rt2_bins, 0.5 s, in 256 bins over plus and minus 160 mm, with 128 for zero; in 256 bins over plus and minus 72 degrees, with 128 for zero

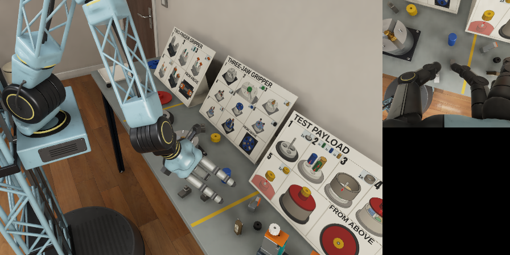R 461 -351 129, 55 16 -82, 27 -96 -1, 23, tips 0 -24 175, 30 125 157, 0 22 178, -30 125 157. Camera 157 -909 784, 36 71 -61, 90 -45 0

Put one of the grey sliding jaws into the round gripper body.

0 140 112 92 128 128 127 216 128 128 128 128 128 128 128 128 128 128 128 128
